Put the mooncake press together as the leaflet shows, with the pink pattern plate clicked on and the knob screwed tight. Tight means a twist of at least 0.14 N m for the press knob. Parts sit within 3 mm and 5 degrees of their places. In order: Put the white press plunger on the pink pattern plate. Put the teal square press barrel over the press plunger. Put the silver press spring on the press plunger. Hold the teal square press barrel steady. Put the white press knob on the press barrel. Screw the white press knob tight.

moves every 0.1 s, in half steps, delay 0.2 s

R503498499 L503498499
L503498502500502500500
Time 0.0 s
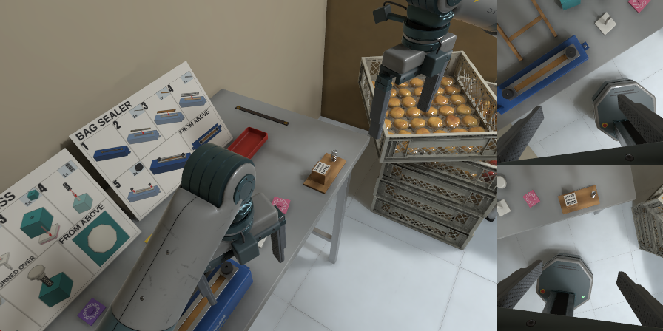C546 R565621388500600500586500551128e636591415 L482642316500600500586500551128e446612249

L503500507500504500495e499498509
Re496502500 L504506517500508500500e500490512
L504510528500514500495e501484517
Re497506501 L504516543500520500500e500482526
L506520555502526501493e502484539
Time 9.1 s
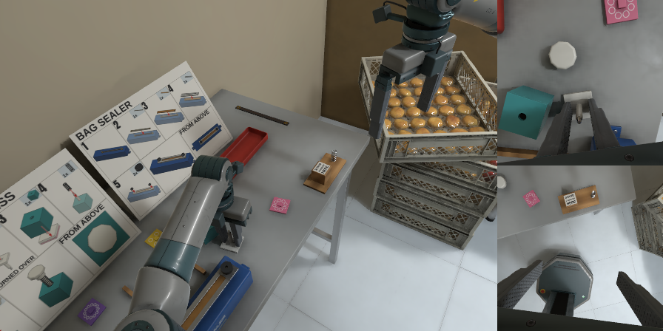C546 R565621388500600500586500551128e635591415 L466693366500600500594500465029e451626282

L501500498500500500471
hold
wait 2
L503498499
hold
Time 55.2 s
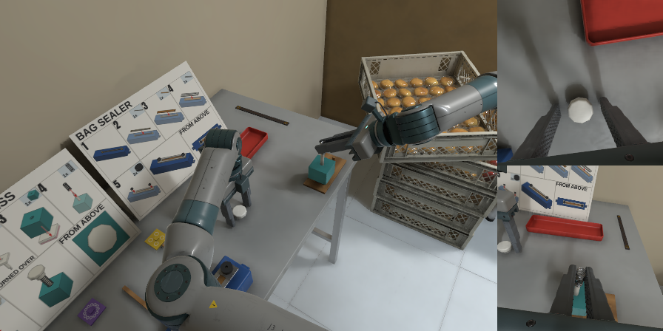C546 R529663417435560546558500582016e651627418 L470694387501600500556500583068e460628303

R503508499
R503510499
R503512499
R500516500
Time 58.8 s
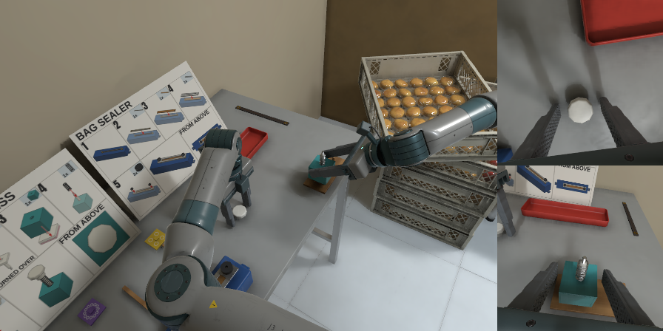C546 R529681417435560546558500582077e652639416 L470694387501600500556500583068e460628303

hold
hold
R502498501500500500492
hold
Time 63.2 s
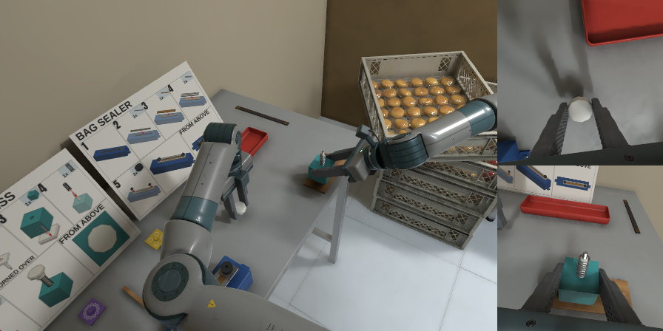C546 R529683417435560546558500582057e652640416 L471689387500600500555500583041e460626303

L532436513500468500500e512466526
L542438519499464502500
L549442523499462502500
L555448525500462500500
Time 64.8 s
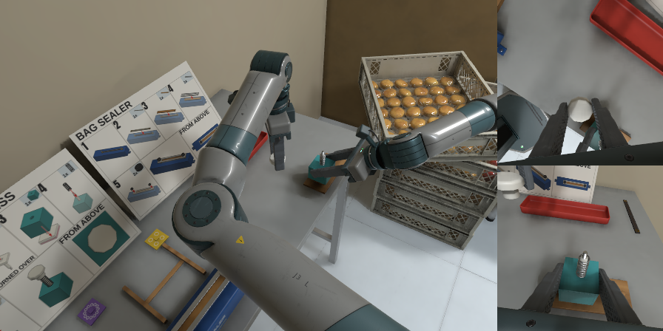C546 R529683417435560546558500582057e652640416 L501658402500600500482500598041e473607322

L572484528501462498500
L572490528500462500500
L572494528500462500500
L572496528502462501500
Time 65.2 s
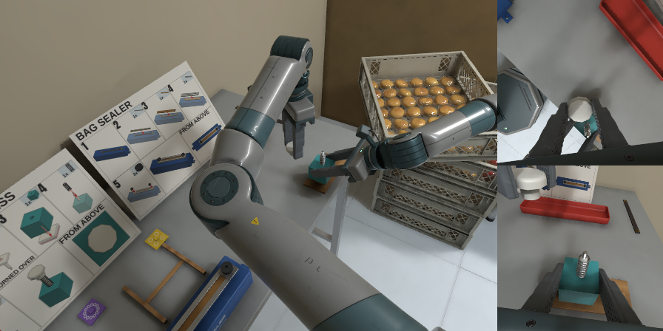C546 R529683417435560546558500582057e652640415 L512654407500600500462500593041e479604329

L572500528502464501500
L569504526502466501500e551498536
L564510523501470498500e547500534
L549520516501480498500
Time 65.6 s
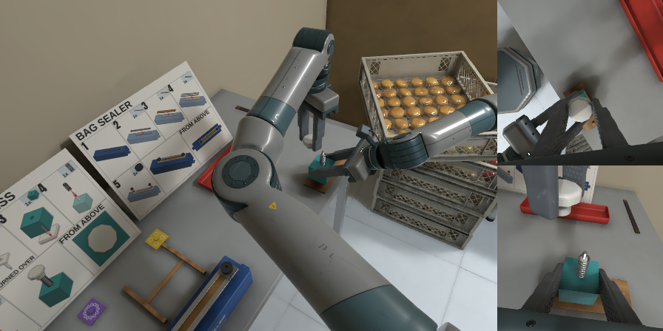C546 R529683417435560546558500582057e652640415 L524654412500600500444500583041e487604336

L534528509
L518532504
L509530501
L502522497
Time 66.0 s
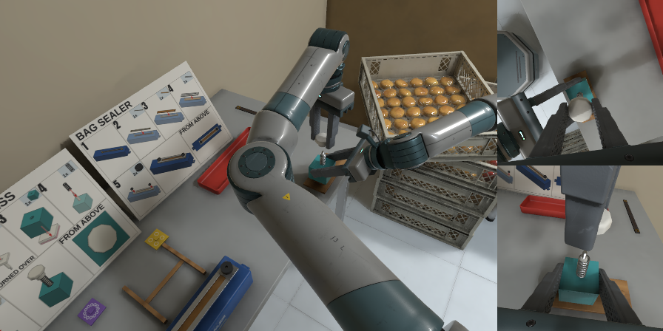C546 R529683417435560546558500582057e652640416 L531658415500600500435500576041e493604340

L500516496
hold
hold
hold
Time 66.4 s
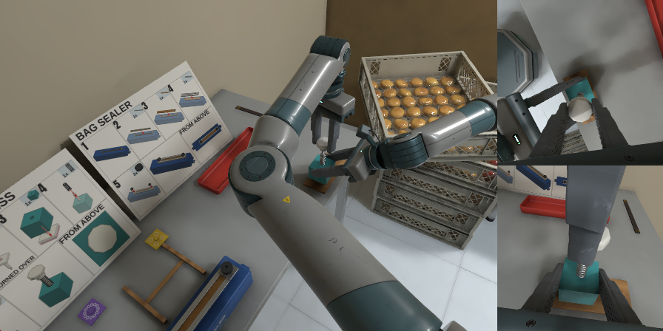C546 R529683417435560546558500582057e652640416 L532662415500600500435500576041e493607340

hold
hold
hold
L498498496
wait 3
L501500498
L501502498
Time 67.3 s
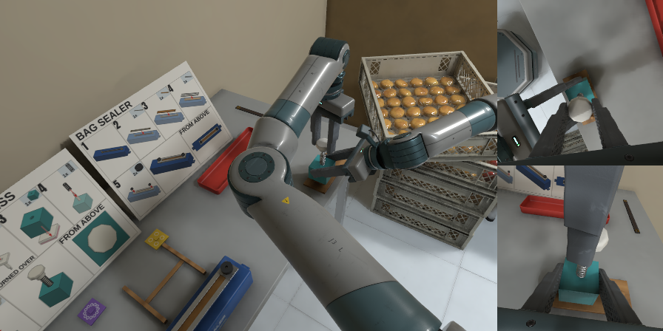C546 R529683417435560546558500582057e652640416 L532662415501600500435500576041e493608340

L501504498
L499506497
hold
hold
hold
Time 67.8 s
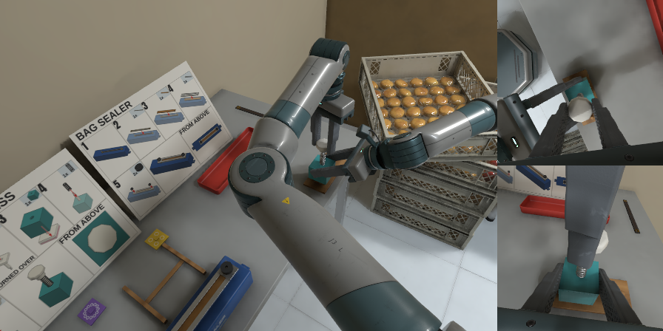C546 R529683417435560546558500582057e652640416 L532663415501600500435500576041e493608340

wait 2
L501500498
hold
L501502498
L499502497
L499502497
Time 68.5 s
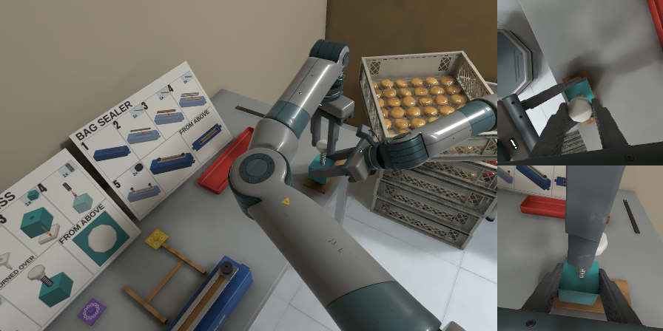C546 R529683417435560546558500582057e652640416 L532664415501600500435500576041e493608340

L499502497
hold
hold
hold
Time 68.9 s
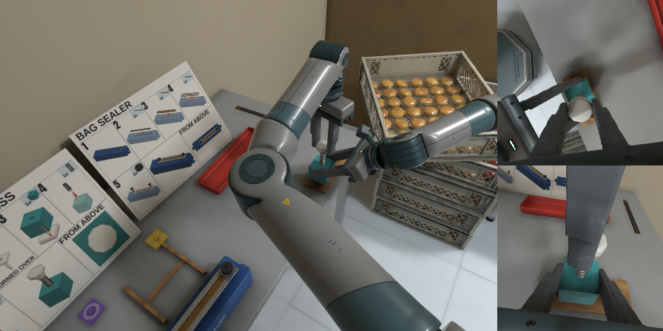C546 R529683417435560546558500582057e652640416 L532664415501600500435500576041e493609340

L500500496500510500500
L500500496500526500500
L500500496500552500500
L499498497500578500500
L499498497500596500500e505498503
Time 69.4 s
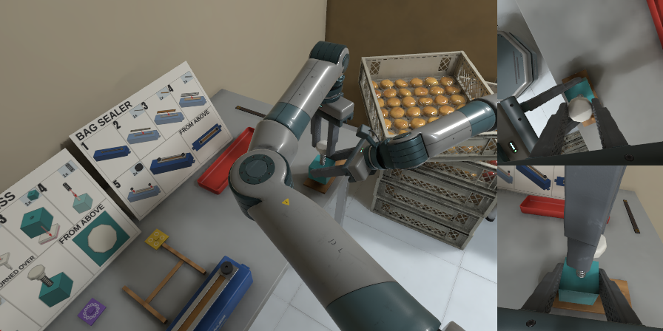C546 R529683417435560546558500582057e652640416 L532665415501600500439500579041e493609340

L499498497500604500500
L500498496502608501500
L500498496502608501500
L499498497500608500500
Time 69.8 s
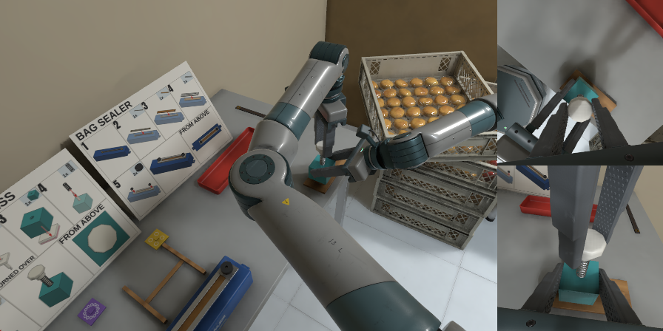C546 R529683417435560546558500582057e652640415 L532665415500600500481500598041e493609340

L499496497500608500500e505498503
L499498497500608500500
L499498497500608500500
L499498497500608500500e503496502
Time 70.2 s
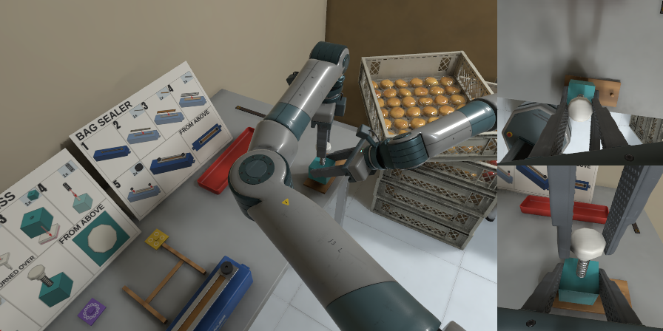C546 R529683417435560546558500582057e652640415 L532665415500600500540500592041e493609340

L499496497500608500500
L502498497500608500500
L500498496500608500500
L499498497500608500500
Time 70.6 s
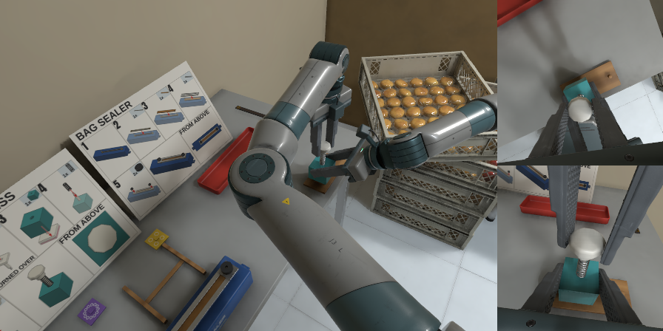C546 R529683417435560546558500582057e652640416 L531665415500600500584500554041e493608340

L499498497500604500500
L499498497500576500500
hold
hold
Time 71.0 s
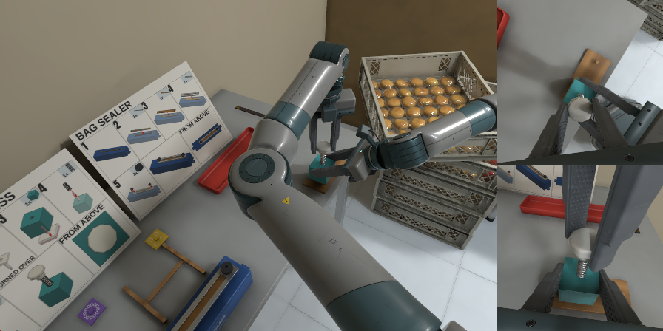C546 R529683417435560546558500582057e652640415 L531665415500600500600500497041e493609340

hold
hold
hold
hold
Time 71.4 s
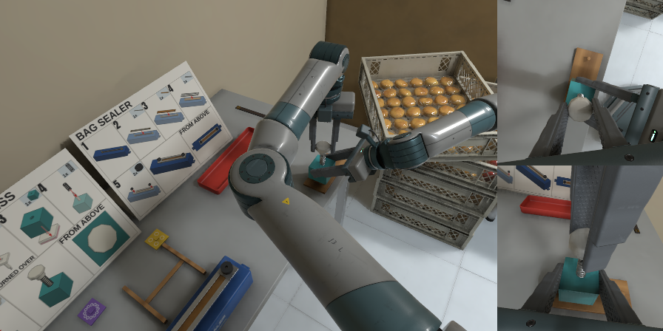C546 R529683417435560546558500582057e652640415 L531665415500600500598500478041e493609340

L501500498
L501502498
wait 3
L499500497
Le503496502
L500502496
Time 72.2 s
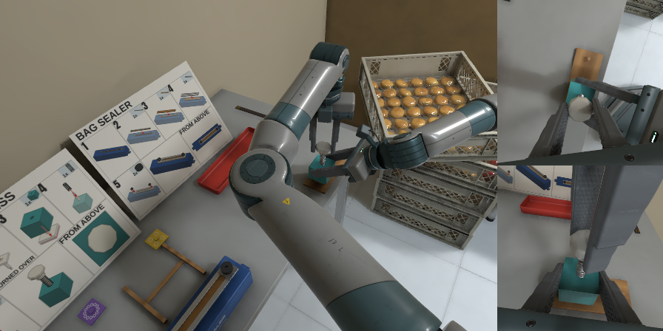C546 R529683417435560546558500582057e652640415 L531665415500600500598500479041e493609340

L500502496
hold
hold
L499502497500524500500
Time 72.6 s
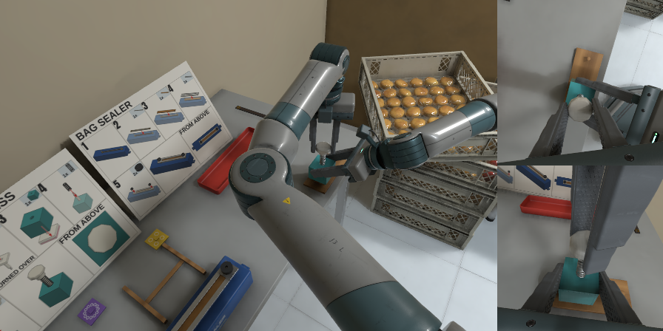C546 R529683417435560546558500582057e652640416 L531665415500600500598500479041e493608340

L499502497500548500500
L500502496500580500500
L502502497500602500500
L502502497500618500500e503500502
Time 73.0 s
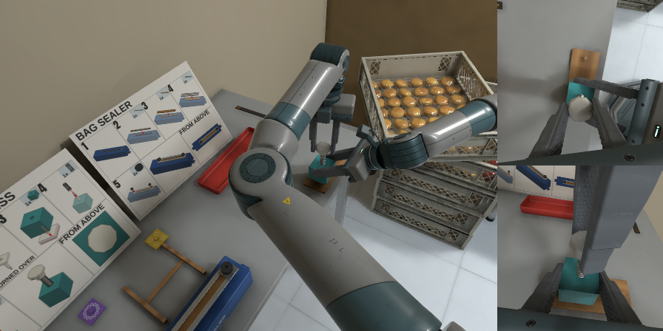C546 R529683417435560546558500582057e652640416 L531665415500600500594500465041e493608340

L502502497500626500500
L502502497500628500500
L499502497500628500500
L499502497500628500500
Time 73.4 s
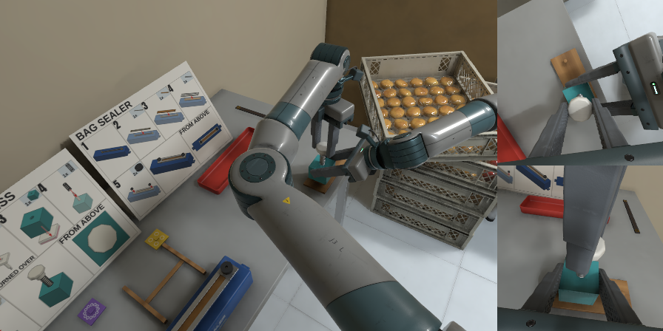C546 R529683417435560546558500582057e652640416 L532666415500600500555500417041e493608340

L499502497500628500500e502502501
L501502498500628500500
L501502498500628500500
L501500498500628500500
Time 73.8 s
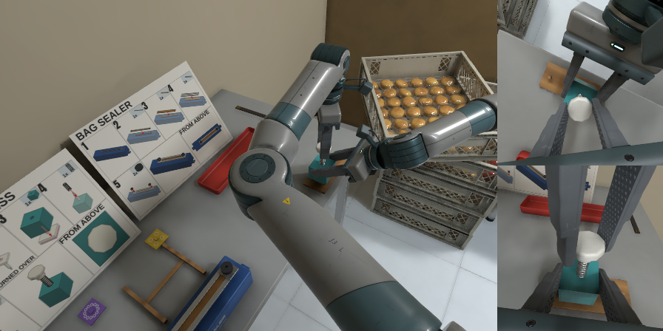C546 R529683417435560546558500582057e652640415 L532666415500600500488500401041e493609340

L499500497500628500500e502502501
L499500497500628500500
L499502497500628500500
L500500496500628500500
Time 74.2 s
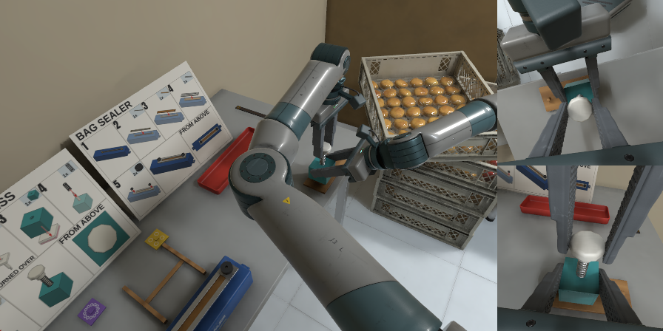C546 R529683417435560546558500582057e652640415 L532666415500600500427500431041e493608340

L500500496500626500500e502502501
L500500496500612500500
L499500497500590500500
L499500497498558499500
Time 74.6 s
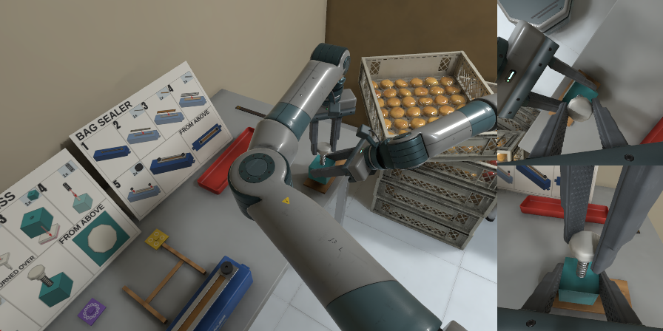C546 R529683417435560546558500582057e652640415 L532666415500600500401500486041e493608340

hold
L501500498500512500500
hold
hold
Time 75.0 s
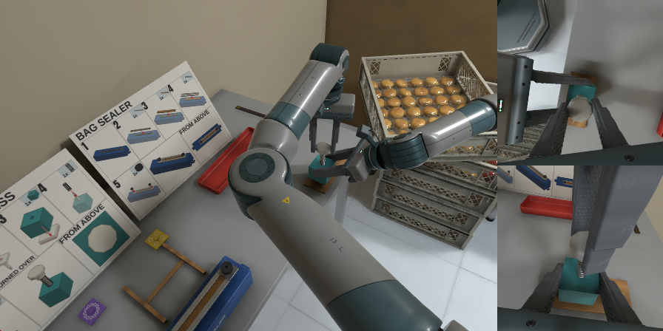C546 R529683417435560546558500582057e652640415 L532666415500600500404500526041e493608340

L499500497500500500500
hold
hold
L500500496500500500509
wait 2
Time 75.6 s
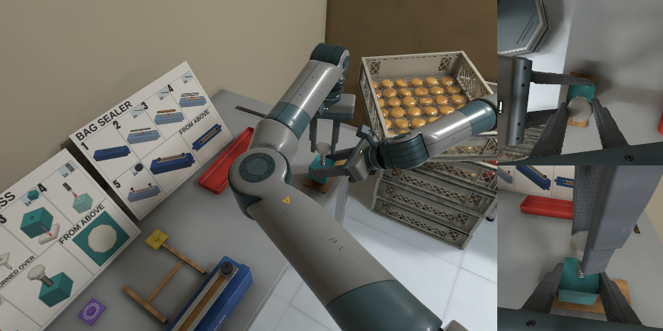C546 R529683417435560546558500582057e652640415 L532666415500600500404500528041e493608340

L501498498
L501498498500474500500
L501498498500432500500
L499500497500392500500
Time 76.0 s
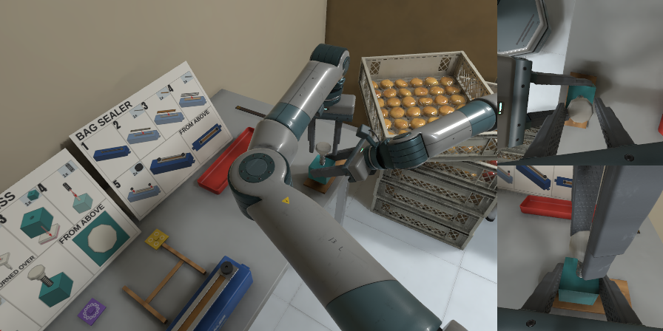C546 R529683417435560546558500582057e652640415 L532666415500600500404500528050e493608340

L499500497500368500500e503502502
L498500496500358500500
L499498497500354500500
L499498497500354500500
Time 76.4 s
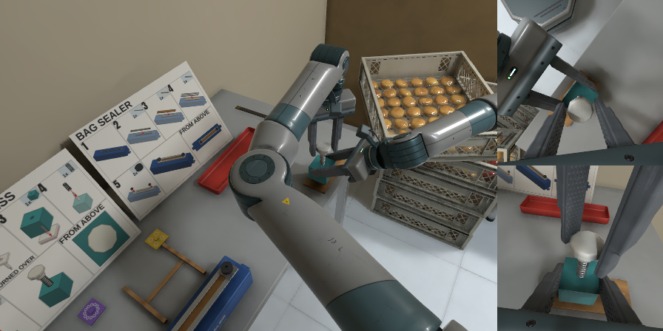C546 R529683417435560546558500582057e652640415 L532666415500600500404500472050e493609340

L499498497500354500500
Re497500501 L499498497500354500500e505504503
L499498497499354502500
L499498497499354502500
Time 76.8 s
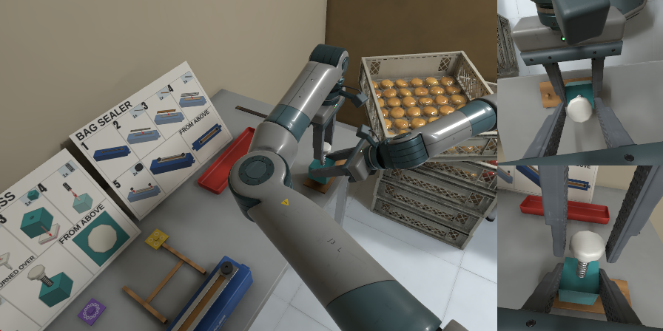C546 R529683417435560546558500582057e652639415 L532666415501600500454500411050e493610340

L499498497500354500500
L499498497500354500500e502506504
L499496497500354500500
L499496497500354500500
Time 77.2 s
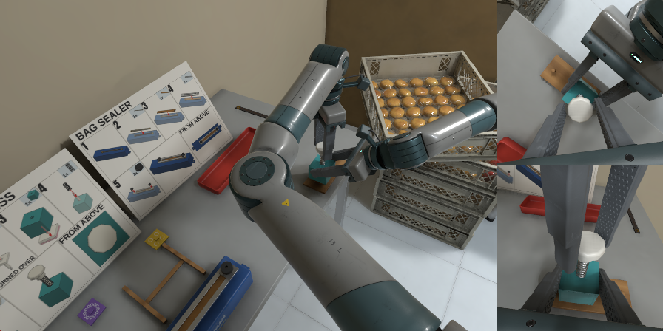C546 R529683417435560546558500582057e652639415 L531666415500600500532500405050e493610340

L502496497500354500500e506502506
L502498497500354500500
L500498496500354500500
L500498496500352500500
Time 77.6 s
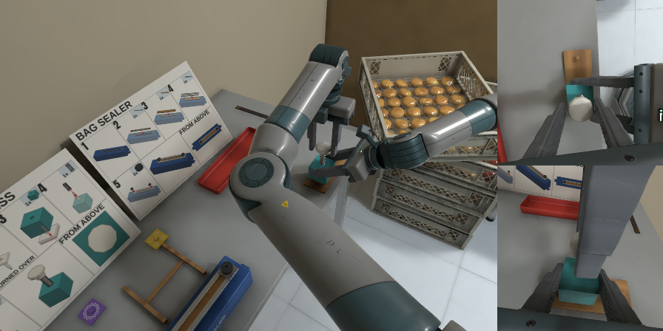C546 R529683417435560546558500582057e652639415 L531666415500600500590500457050e493611340

L498498496500352500500e502504501
L499500497500354500500
L499498497500354500500
L499498497500354500500
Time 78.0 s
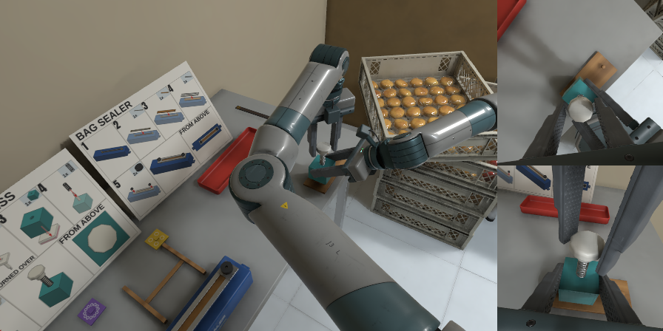C546 R529683417435560546558500582057e652639415 L531666415500600500593500536050e493612340

L499496497500354500500
L499498497500354500500e505506503
L499498497500354500500
L499498497500354500500
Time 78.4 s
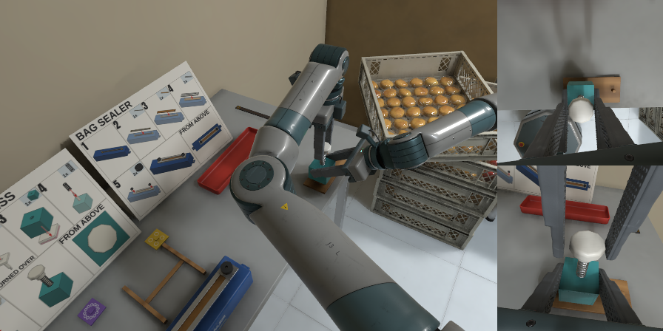C546 R529683417435560546558500582057e652639415 L531666415500600500538500592050e493613340

L499498497500354500500
L500498496500378500500
L500498496500420500500
hold
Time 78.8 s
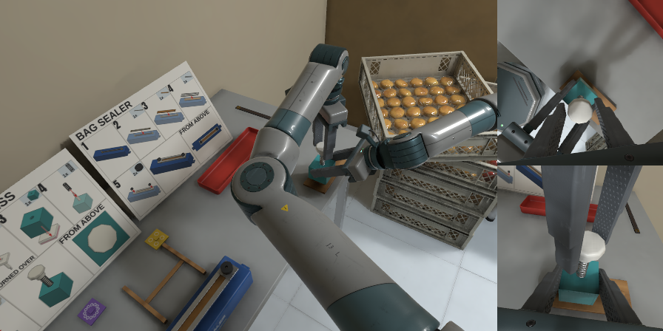C546 R529683417435560546558500582057e652640415 L531666415500600500460500592050e494614340

hold
L501498498
hold
hold
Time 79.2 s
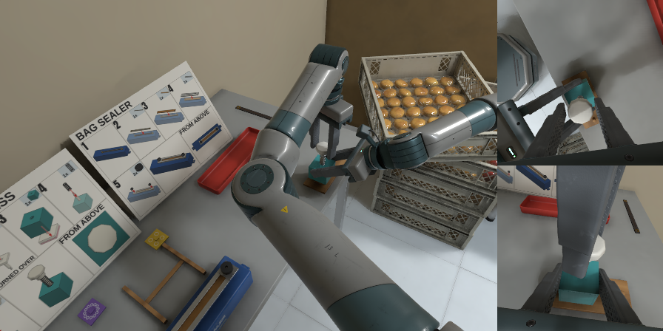C546 R529683417435560546558500582057e652640415 L531666415500600499438501579050e494615340

hold
L499498497502500501497
hold
L499498497500500500497
hold
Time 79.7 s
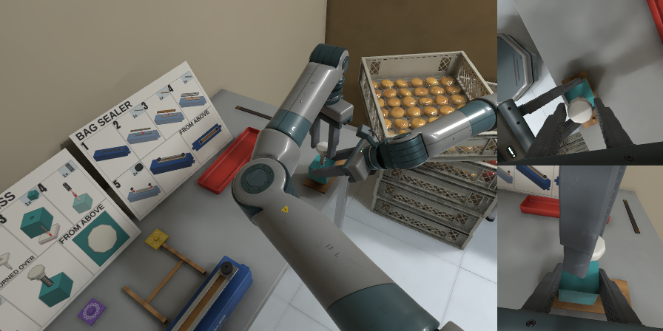C546 R529683417435560546558500582057e652640415 L531666415500600500438500579047e494615341

L499498497500500500497
hold
L499498497500500500497
hold
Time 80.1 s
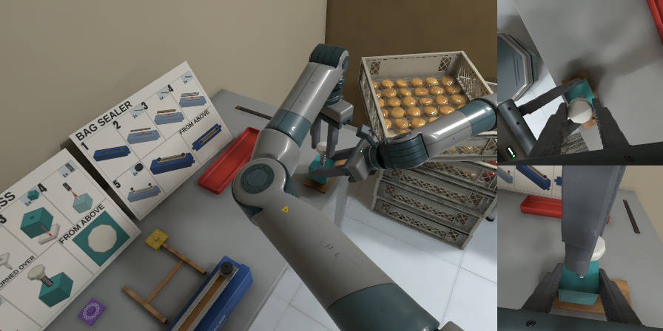C546 R529683417435560546558500582057e652640415 L531666415500600500438500579042e494615341

hold
hold
L500500496500516500500e502496501
L500500496500536500500
L501500498500570500500
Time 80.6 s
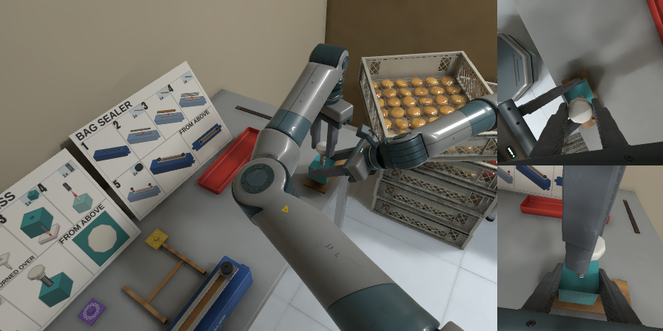C546 R529683417435560546558500582057e652640415 L531666415500600499438500579041e494615341

L501500498500602500500
L501500498500624500500e503496502
L501500498501634498500
L500500496501636498500
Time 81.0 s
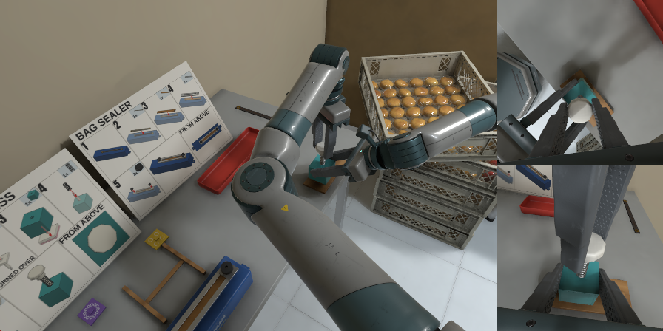C546 R529683417435560546558500582057e652639415 L531666415500600500465500594041e494614340

L500500496500638500500e498490499
L500500496500638500500
L500500496499640502500
L500500496500638500500
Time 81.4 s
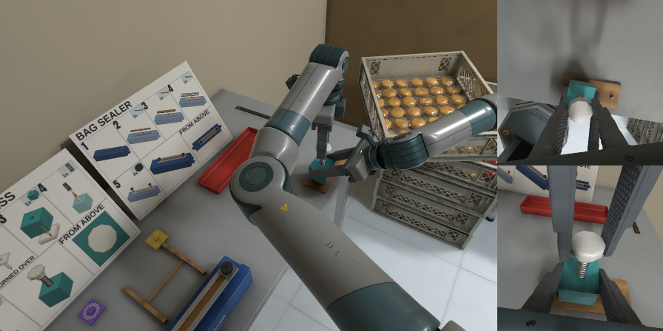C546 R529683417435560546558500582057e652639415 L531666415500600500538500593041e493613340

L500500496500638500500
L500500496500638500500e504494505
L500500496499640502500
L499500497499640502500
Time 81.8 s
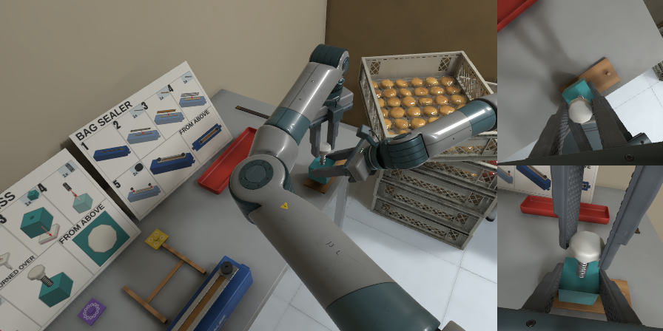C546 R529683417435560546558500582057e652639415 L531666415500600501591500541041e493612340

L499500497499640502500
L499500497500638500500
L499500497500638500500e502498501
L499500497500638500500
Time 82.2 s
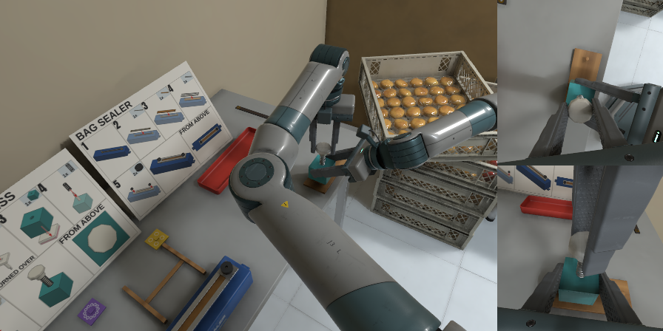C546 R529683417435560546558500582057e652639415 L532666415500600500594500466041e493611340

L499500497500638500500
L498500496500638500500e502496504
L498500496500638500500
L498500496502638501500
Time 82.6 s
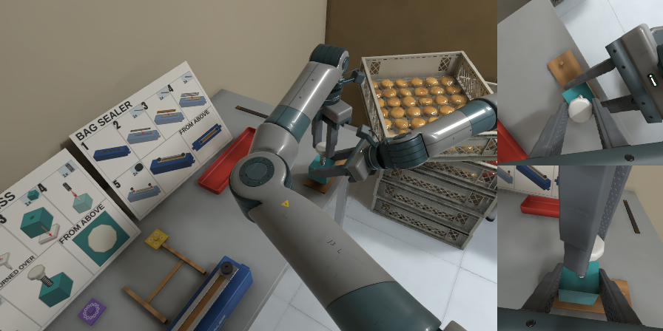C546 R529683417435560546558500582057e652639415 L532666415500600500544500410041e493611340

L499500497502640501500
Re499500502 L499500497500640500500e503496502
L499500497500640500500
L499500497500638500500
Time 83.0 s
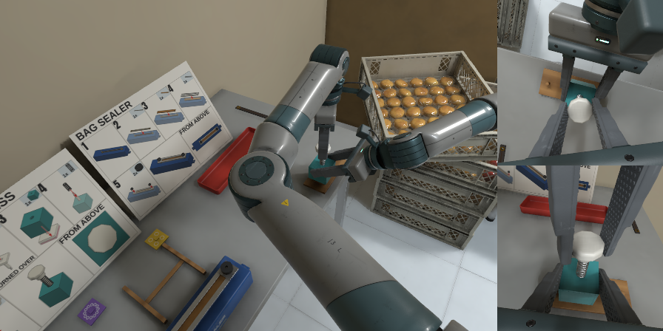C546 R529683417435560546558500582057e652639415 L532666415500600500470500405041e493610340

L499500497500638500500
L499498497500638500500e503496502
Re499508497 L499498497500634500500
L499498497500614500500
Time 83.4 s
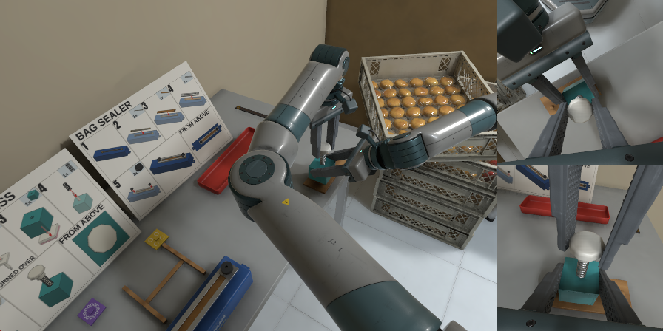C546 R529683417435560546558500582057e652639416 L532666415500600500412500452041e493609340

L499498497500588500500
L501498498500554500500
hold
hold
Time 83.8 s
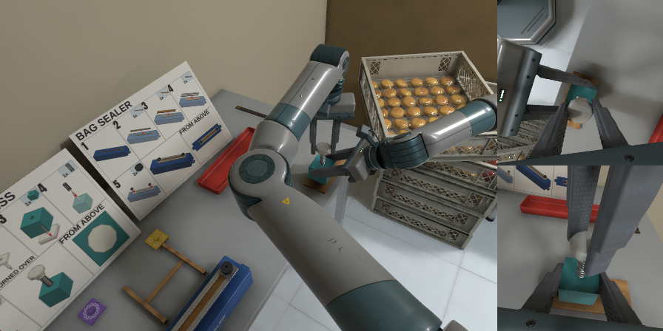C546 R529683417435560546558500582057e652640415 L532666415500600500401500516041e493609340

hold
hold
hold
L499498497501500498509
hold
